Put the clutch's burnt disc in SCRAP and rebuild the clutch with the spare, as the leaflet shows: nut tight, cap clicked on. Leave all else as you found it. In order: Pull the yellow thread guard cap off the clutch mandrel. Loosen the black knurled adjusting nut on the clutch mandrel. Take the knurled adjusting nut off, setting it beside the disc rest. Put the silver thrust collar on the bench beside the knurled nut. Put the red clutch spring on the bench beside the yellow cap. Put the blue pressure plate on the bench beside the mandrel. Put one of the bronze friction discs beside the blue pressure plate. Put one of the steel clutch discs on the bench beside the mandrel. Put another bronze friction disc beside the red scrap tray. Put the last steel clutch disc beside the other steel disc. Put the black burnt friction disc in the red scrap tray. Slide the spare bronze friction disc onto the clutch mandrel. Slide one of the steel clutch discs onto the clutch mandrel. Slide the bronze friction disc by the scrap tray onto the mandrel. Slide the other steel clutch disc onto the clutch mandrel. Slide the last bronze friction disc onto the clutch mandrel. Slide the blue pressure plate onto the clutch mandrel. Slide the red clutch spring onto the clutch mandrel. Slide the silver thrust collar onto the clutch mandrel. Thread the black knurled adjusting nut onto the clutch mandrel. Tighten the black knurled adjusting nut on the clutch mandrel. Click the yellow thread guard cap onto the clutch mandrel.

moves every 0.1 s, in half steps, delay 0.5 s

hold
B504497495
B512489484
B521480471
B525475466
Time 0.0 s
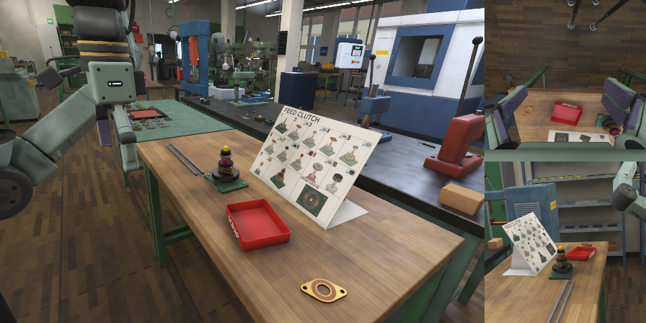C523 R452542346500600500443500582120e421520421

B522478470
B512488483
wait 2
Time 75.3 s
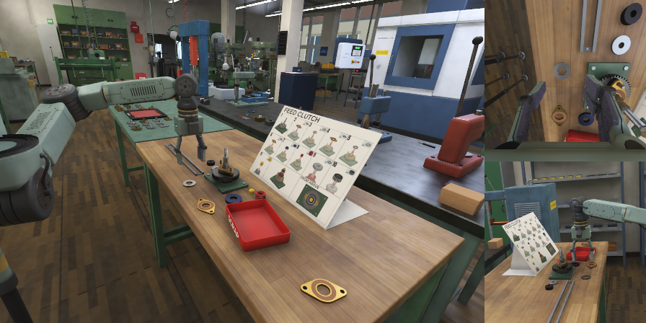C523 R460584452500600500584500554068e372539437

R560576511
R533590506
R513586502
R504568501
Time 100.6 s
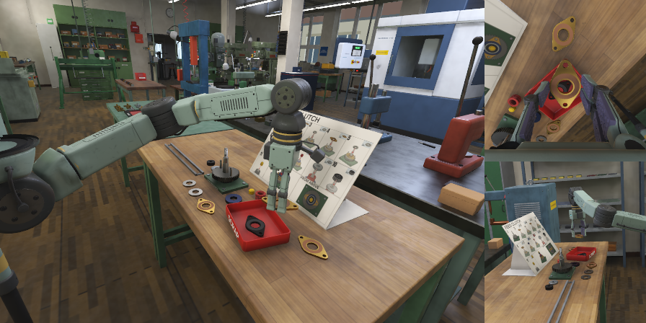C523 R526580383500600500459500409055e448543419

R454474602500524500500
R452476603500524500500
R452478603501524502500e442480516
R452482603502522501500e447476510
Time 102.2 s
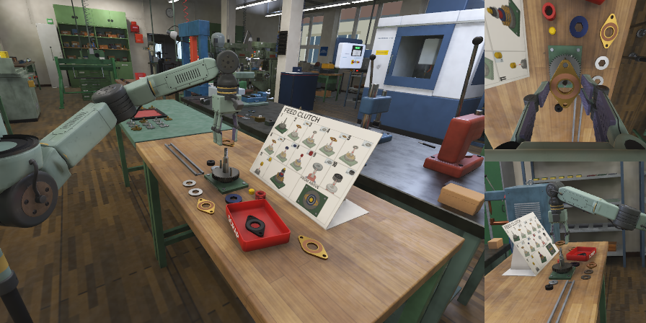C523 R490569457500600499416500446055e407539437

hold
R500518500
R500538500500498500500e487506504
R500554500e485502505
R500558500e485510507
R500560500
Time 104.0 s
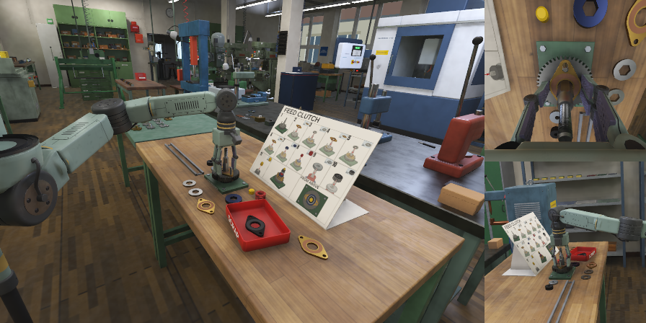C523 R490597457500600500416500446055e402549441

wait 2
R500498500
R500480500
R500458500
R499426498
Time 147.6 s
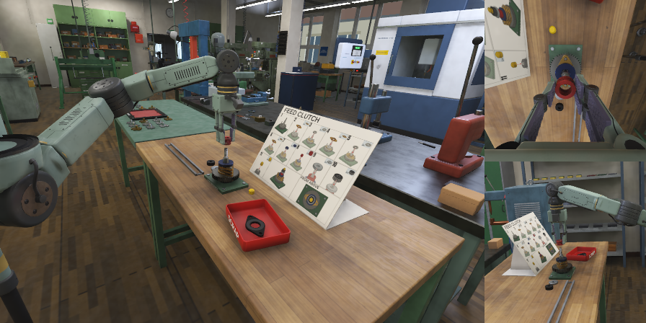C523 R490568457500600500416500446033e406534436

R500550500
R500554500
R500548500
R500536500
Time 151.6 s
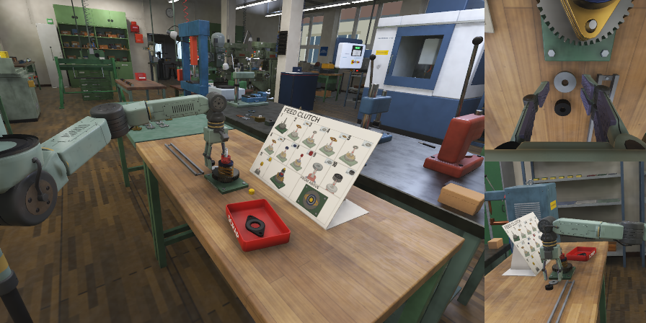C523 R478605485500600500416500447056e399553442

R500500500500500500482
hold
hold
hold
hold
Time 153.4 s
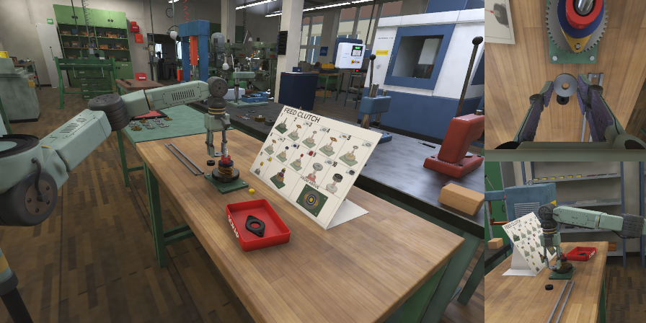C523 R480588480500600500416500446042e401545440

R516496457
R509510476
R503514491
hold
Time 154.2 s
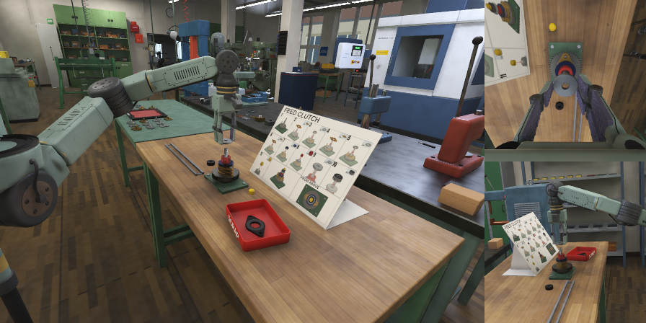C523 R489569458500600501416500446042e406534436

R500546500
R500546500
R500540500
R500524500
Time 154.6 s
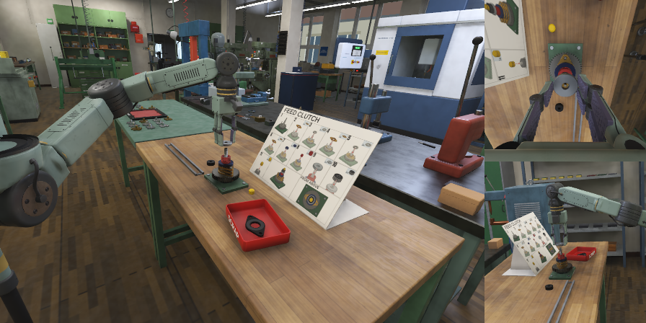C523 R489570457500600500416500446042e406535436

R500512500
hold
hold
R500502500500502500513
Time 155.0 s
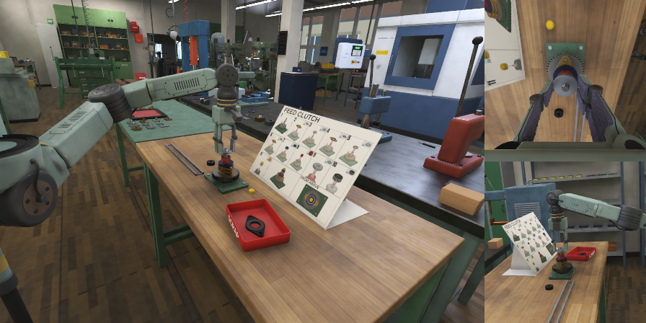C523 R490579458500600500415500447042e404539438

hold
hold
hold
hold
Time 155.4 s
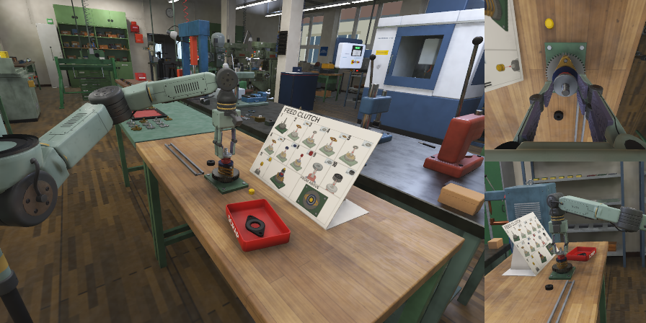C523 R490581458500600500416500446042e403540438

hold
R500496500
R500482500
R499468502500496500500
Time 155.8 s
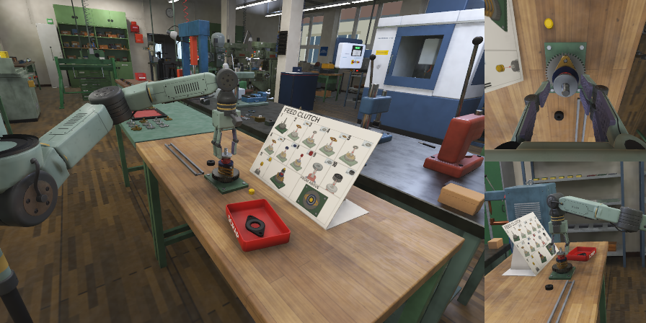C523 R489581458500600500415500447055e403540439

R493464517500486500500
R486470536500470500500
R475492560500448500500
R464514580500428500500
R459530592500412500500
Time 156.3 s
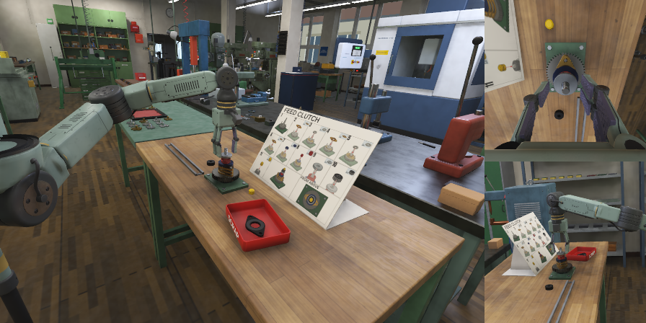C523 R490579458500600500415500447055e404540438

R461538590500404500500
R464546582500404500500
R466552580502402499500
R470558572502410499500
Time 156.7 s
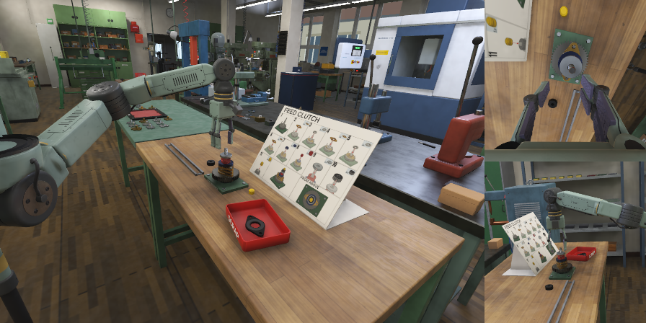C523 R486575466500600500433500426055e404537437

R473562563502422499500
R481560546502440501500
R486554529501454502500
R496538514500472500500
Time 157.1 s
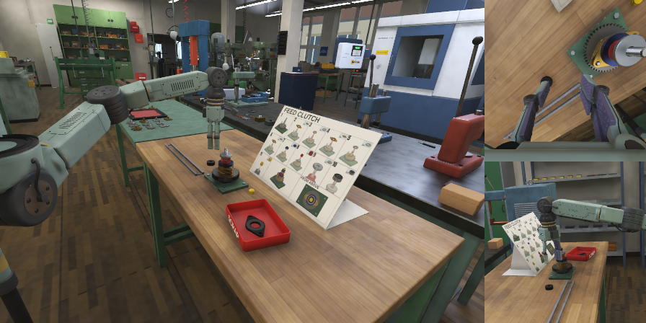C523 R477583485500600499496499400055e402540439

R498526507502484499500
R500512500502494499500
hold
R500500500
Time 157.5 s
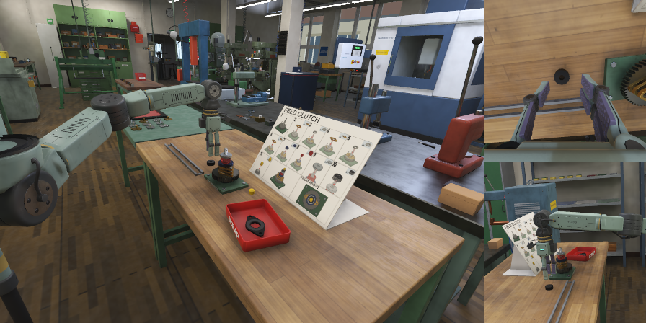C523 R472596496500600500546500411055e402546440

hold
R500502500500500500493
R500516500
R500530500
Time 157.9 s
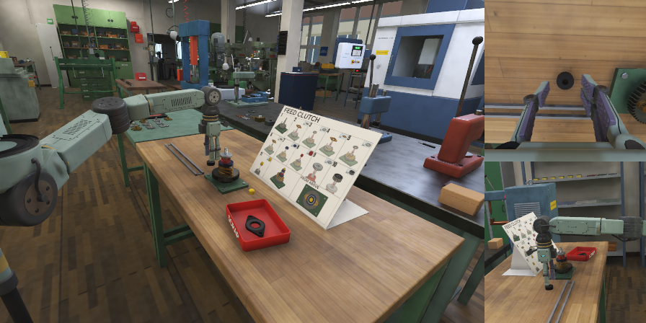C523 R471601498500600500556500417055e401548441

R500534500
R500528500
R500514500
hold
hold
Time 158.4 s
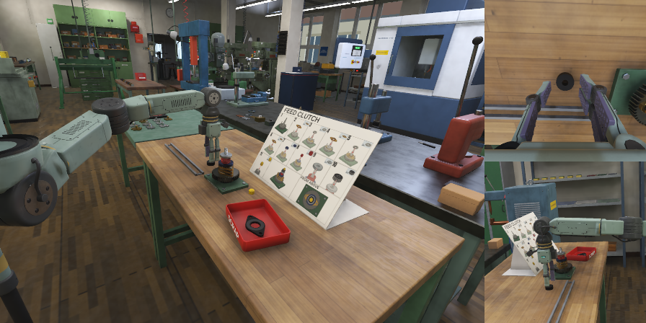C523 R471603498500600500556500417048e401549441

R500500500500500500482
hold
hold
hold
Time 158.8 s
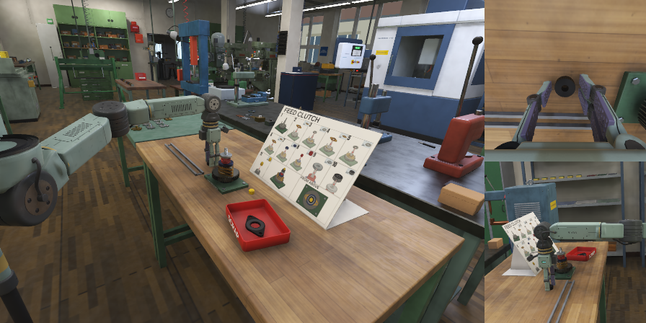C523 R471607498500600500556500417048e400552442

hold
hold
R500496500
R500482500500498500494
R501464498500490500500
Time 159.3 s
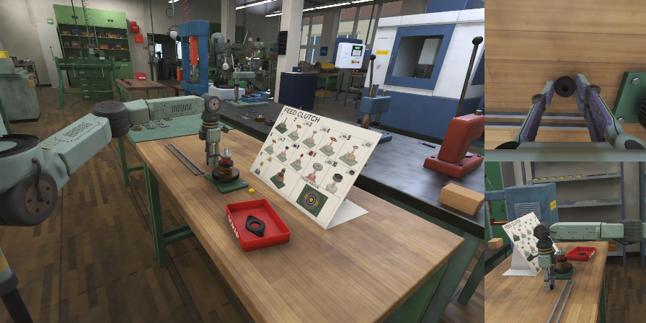C523 R471607498500600500556500417035e400552442

R506438486500462500500
R512422471500434500500
R518420457500414500500
R521430452500406500500
R522440449498404501500
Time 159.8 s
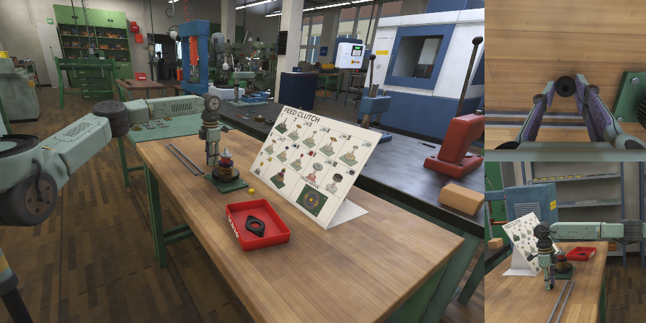C523 R471606498500600500556500417034e400551442

R523446447498402501500e507452481
R523452447498402501500
R525452444500400500500
R524456442500402500500e505476488
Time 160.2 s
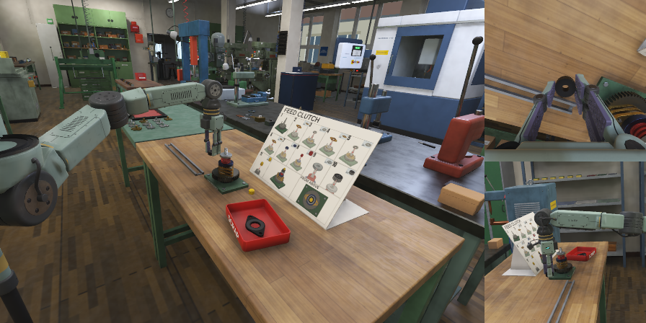C523 R474592492500600500585500447034e401543440

R525456440500404500500e507480489
R528460435498404501500e510486491
R529462432498410501500e511484488
R529474437500424500500e509484489
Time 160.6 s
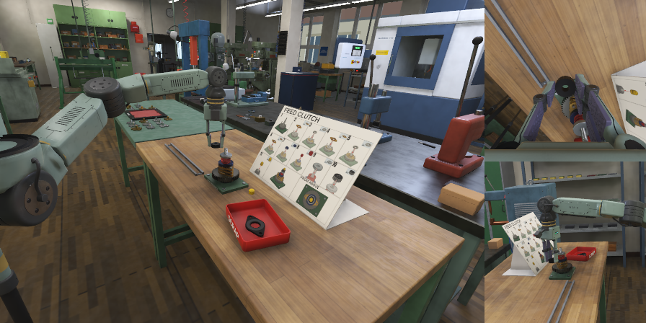C523 R479580482500600500599500515034e402533436

R522488447500444500500e507482489
R515502466498462499500
R507512483498478499500
R503510495498490501500
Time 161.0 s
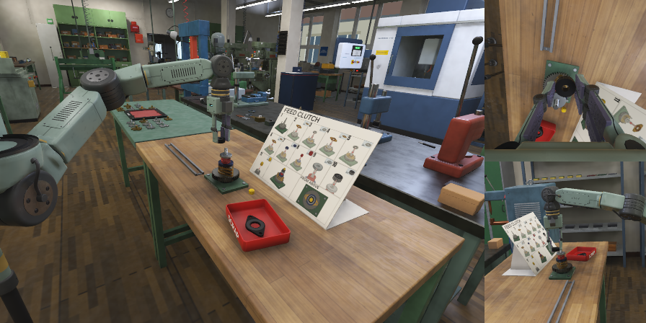C523 R484571469500600501566500575034e403528433

hold
hold
hold
R500512500502500499490
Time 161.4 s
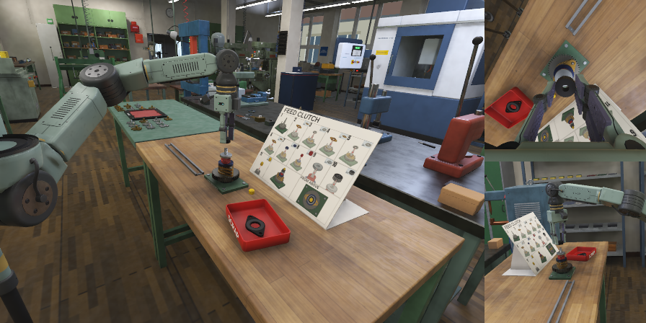C523 R489568458500600500528500596034e405525431

R499524498
R499532498
R500534500
R500528500
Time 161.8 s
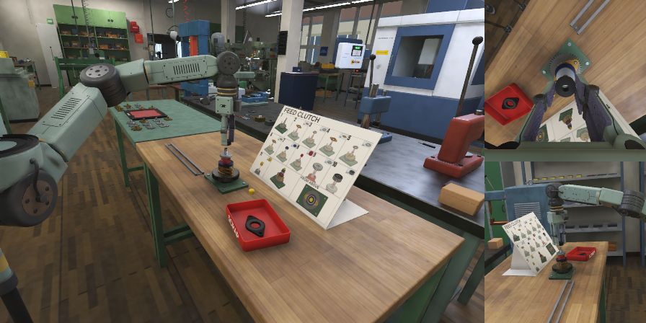C523 R490569457500600500523501597034e405525432

R500518500499502498500
R500506500499516498500
R500504500500534500500
R500504500500564500500
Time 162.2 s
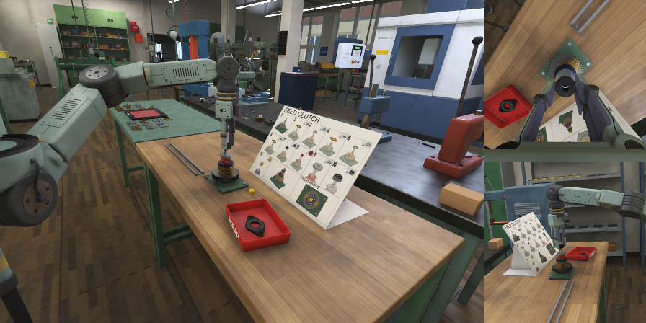C523 R490573457500600501523500597034e404526432

R500504500500592500500
R500504500500608500500
R500504500500610500500
R500504500500610500500
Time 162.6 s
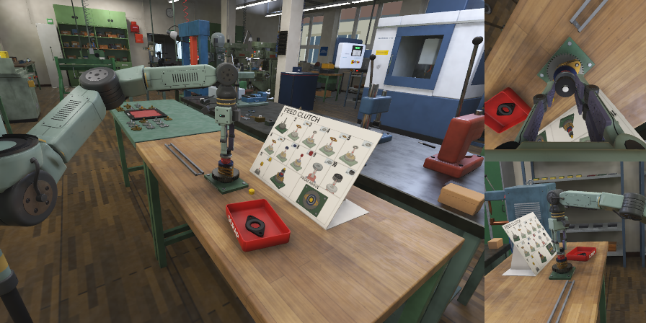C523 R489577457500600500528500596034e403528434

R502504499500610500500
R502504499500610500500
R500504500500610500500
R500504500500612500500
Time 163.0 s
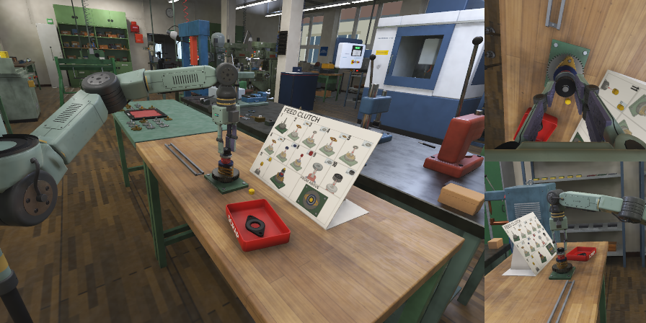C523 R489577457500600500576500565034e403531435

R500504500500608500500
R500504500500610500500
R500504500500612500500
R499502498500612500500
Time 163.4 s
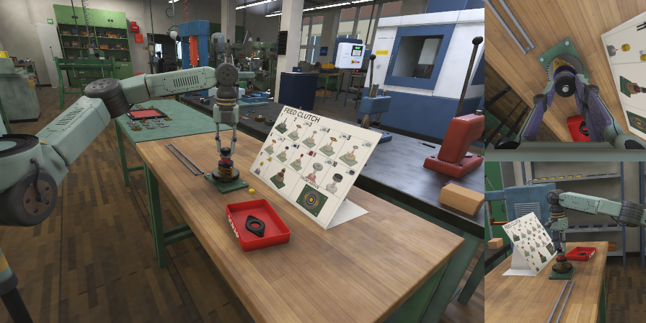C523 R489577457500600500600500493034e403535437

R499502498500608500500
R499502498500610500500
R499502498500608500500e500500500
R500502500500610500500
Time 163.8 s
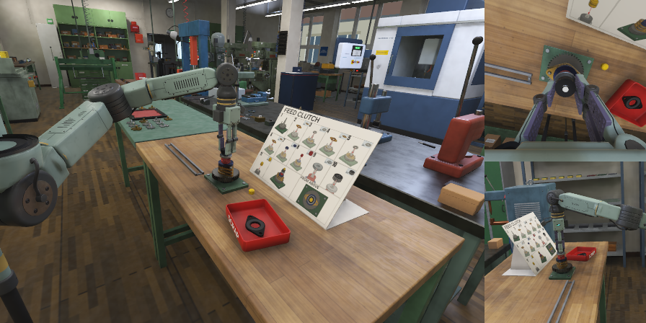C523 R489577457500600500566500425034e404539438

R500502500500610500500
R500502500500610500500
R500502500500608500500e498494499
R500502500500610500500e494484495
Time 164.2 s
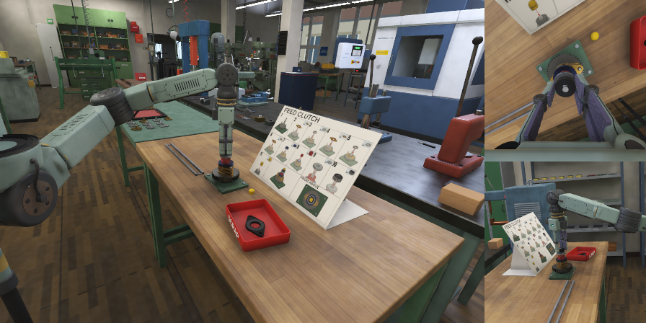C523 R490577457500600500493500400034e405542439

R498502501500608500500
R500502500500608500500
R500502500500608500500
R500502500500608500500e498494499
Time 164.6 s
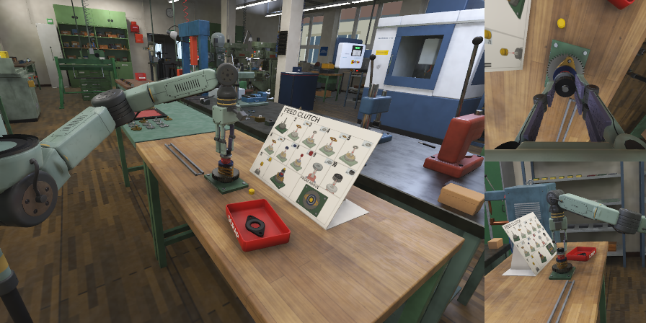C523 R490577457500600500424500435034e405543439

R500502500500610500500
R500502500500610500500
R500502500500602500500
R500502500500564500500
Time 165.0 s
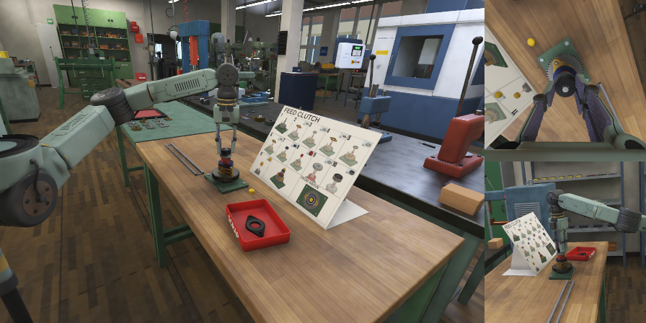C523 R490578457500600500400500508034e405542439

R500502500500526500500
hold
hold
R500500500500500500500
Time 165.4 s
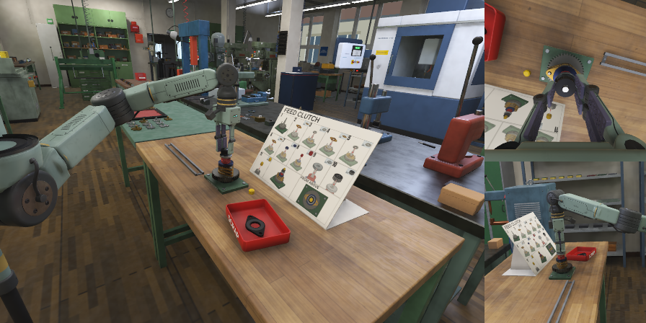C523 R490578457500600500435500576034e405542439

hold
hold
hold
R500500500500482500510
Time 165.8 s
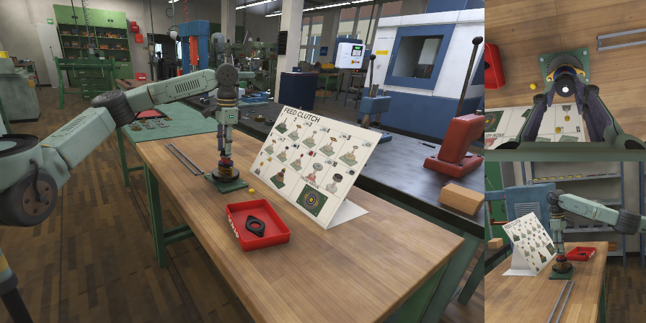C523 R490578457500600500460500592034e405543439

R500500500500460500508
R500500500500428500500
R500500500500402500500
R500500500500388500500
R500500500500388500500
R501500502500384500500
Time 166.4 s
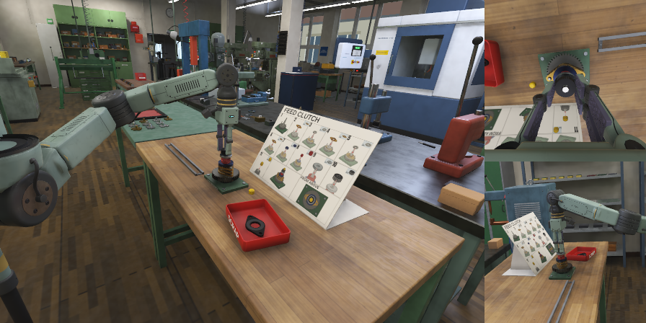C523 R490578457500600500453500588037e405543439

R500500500500386500500
R500500500500386500500
R500498500500386500500
R500500500500386500500
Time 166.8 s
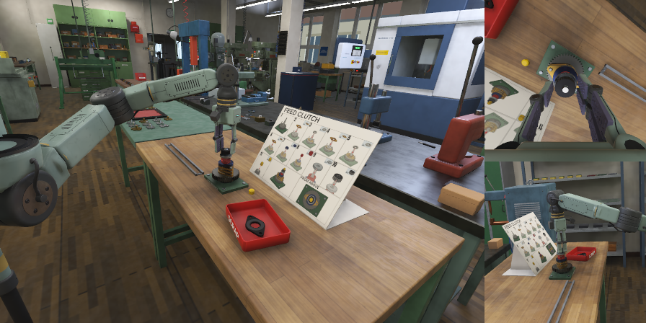C523 R490578457500600500407500537042e405541439

R500500500502386499500
R500500500500388500500
R500498500500386500500
R500500500500386500500
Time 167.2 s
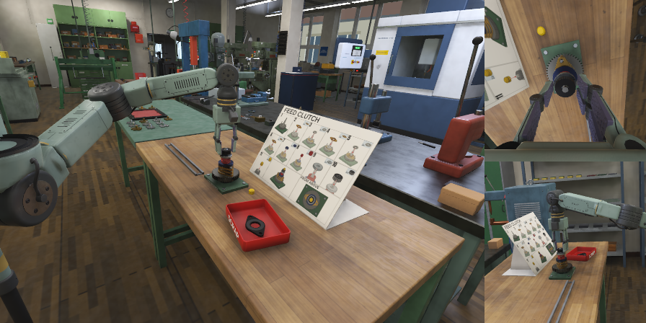C523 R490578457499600500410499456042e404537437

R500500500500386500500e499494498
R500500500500384500500
R500500500500384500500e497494497
R500498500502386499500e496504501
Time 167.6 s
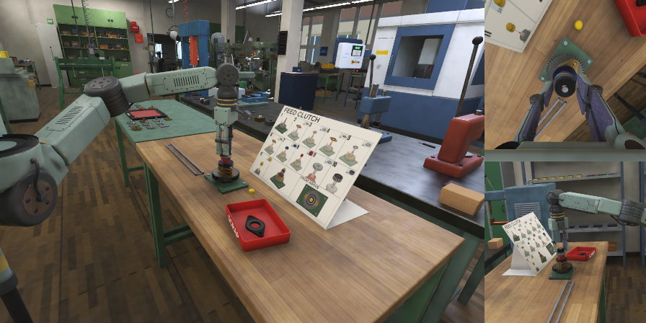C523 R490578457500600500471500404042e403533436

R498500501500386500500
R500500500500384500500e501502502
R500498500500386500500e501502502
R500500500500386500500
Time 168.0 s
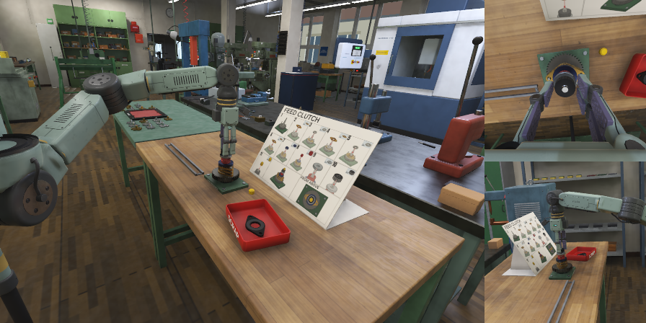C523 R490578457500600500552500414042e403531435

R500500500500386500500e498504501
R500500500500386500500
R500502500500386500500e501494498
R500498500500384500500e498502501
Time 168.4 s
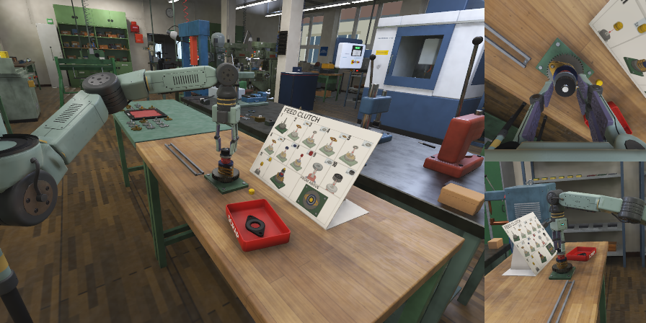C523 R490577457500600500598500480042e403531435

R500500500500394500500
R501502502498432501500
R500498500500474500500
hold
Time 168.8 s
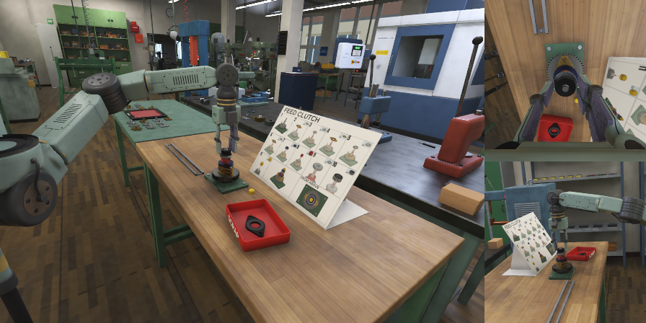C523 R490578457500600500581500559042e403531435

R500500500500500500500
hold
R500502500500502500486
R500500500500516500500
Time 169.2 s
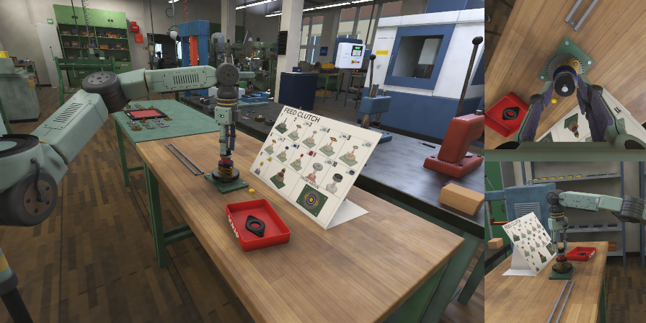C523 R490577457500600500532500595042e403530435

R500500500500534500500
R500500500500564500500
R500500500500592500500e501524510
R500500500500606500500
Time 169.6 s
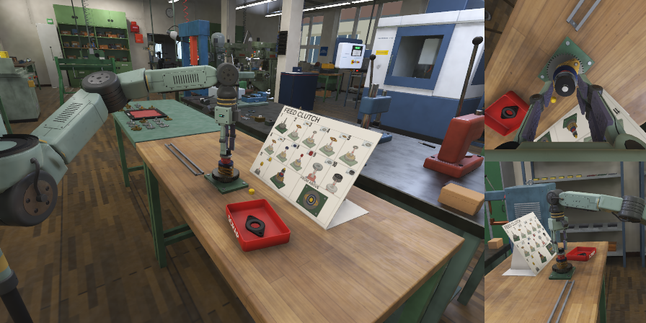C523 R490577457500600500531500595042e403530434

R500500500500608500500
R500500500500608500490
R500500500500608500500
R500500500500610500500
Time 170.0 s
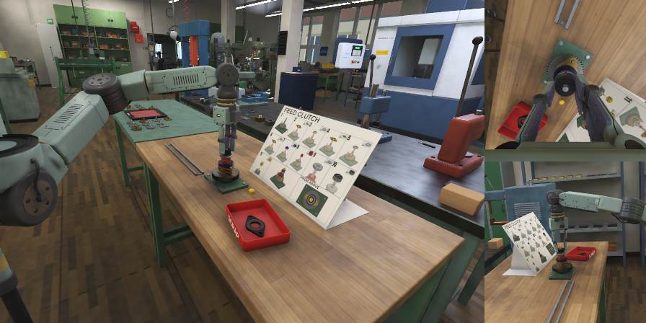C523 R490577457500600500561500579034e403531435

R500500500500610500500
R500500500500606500500
R500500500500608500500
R500500500500608500500
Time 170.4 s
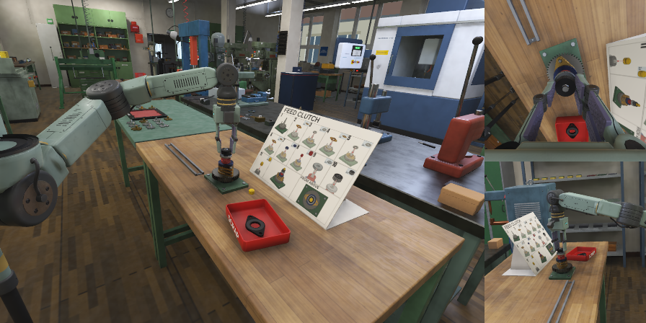C523 R489577457500600500597500524034e404536437

R502500499500608500500
R502500499500610500500e500502500
R502500499500606500500e499494498
R500500500500606500500
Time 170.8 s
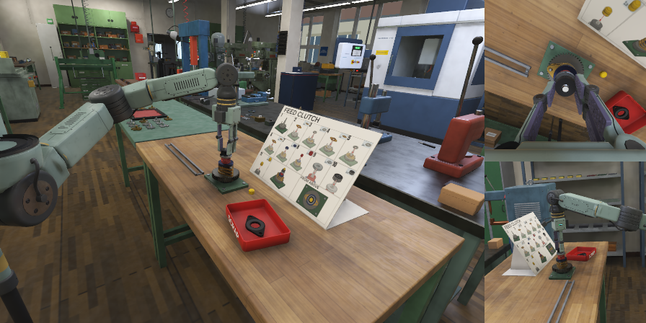C523 R489577457500600500580500440034e404539438

R500500500500608500500
R500500500500610500500e501506502
R499500498500610500500e497490497
R499500498500606500500
